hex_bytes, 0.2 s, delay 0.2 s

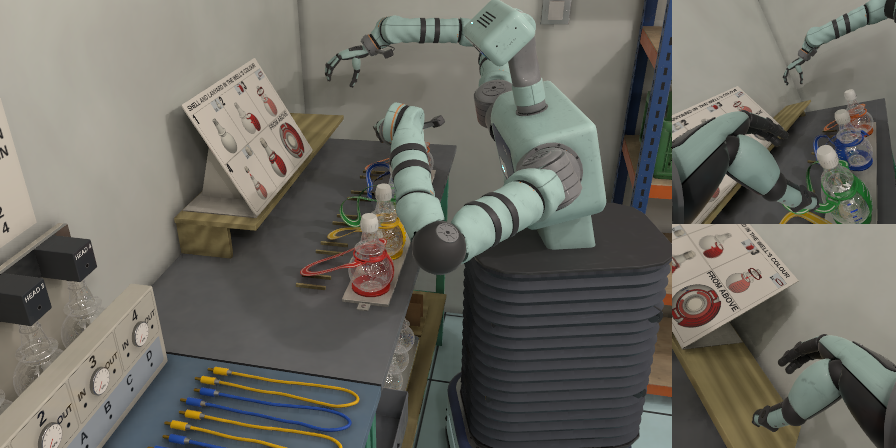R -10 532 1909, -34 94 -3, -94 -34 -7, 57, tips 13 4 105, 20 74 106, 5 74 105. L 106 545 1387, 18 86 49, 50 35 -79, 69, tips 13 2 105, 20 -80 106, 6 -80 106. Base. Camera 1596, -2 47 88, 100 5 0

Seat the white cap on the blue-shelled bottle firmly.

8047FD7FB8008008004C08008008008008008008008008006479BA6378D389264022B800800800800800800800800800800800800
